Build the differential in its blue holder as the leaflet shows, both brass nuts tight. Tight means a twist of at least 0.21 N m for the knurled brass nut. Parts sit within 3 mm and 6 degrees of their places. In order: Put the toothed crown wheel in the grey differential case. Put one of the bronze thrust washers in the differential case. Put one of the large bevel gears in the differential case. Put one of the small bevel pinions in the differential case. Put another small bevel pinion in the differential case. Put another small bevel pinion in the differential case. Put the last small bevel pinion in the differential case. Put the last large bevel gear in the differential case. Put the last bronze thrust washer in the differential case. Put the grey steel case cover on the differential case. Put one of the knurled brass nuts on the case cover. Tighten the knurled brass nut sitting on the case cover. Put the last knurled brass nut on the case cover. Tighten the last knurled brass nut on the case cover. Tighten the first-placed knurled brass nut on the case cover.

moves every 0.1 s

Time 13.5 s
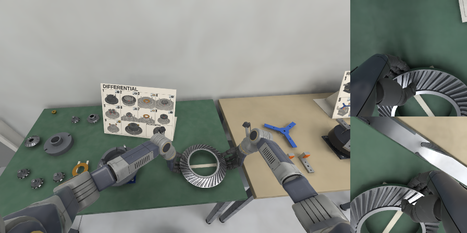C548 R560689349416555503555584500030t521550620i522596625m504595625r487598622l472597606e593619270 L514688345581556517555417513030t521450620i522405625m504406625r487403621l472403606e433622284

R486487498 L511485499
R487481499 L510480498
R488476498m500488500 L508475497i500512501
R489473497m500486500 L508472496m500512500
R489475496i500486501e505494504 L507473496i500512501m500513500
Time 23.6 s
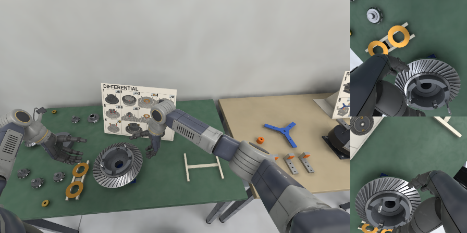C548 R464650345416554499554584494088t515499625i521598626m504607625r487608621l472602604e555605301 L401650340586550514547414519089t515502625i521403626m504393625r487394622l472395602e393605260

R504469499500500500500r500495500l500497502e504489507 L498467500i500502500m500504500r500505500l500503502e493488503
R503482499m500498500r500494500l500497502 L499481499m500505500r500506500l500504502
Rm500496500r500494500 Lm500506500r500507500l500505503
R501498498m500494500r500494500 Lm500506500l500505502
Rm500494500 Lm500506500
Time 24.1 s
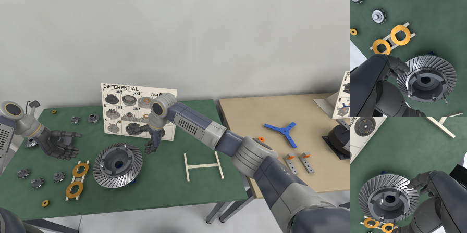C548 R465644345416554499554584494086t515498624i521596625m504602625r487598621l473596607e556602303 L400644339586549514547414519085t515502625i521404626m504401625r487403622l472403606e391602260

Rm500494500
Rm500495500 Ll500502501
L503499498
R502499499
hold
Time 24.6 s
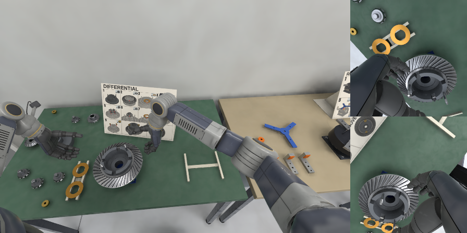C548 R465644345416554499554584494083t515498624i521596625m504596625r487597621l473596607e556602303 L401644339586549514547414519083t515502625i521404626m504404625r487403622l472405607e391602260

L501498499
Ll500499500
hold
Lm500501500
Lt500502500i499497500m500514498r500508500l500502501
Lt500506499i497493499m500539482r501534491l502520504
Lt500508499i495492499m501546464r502552469l506548492
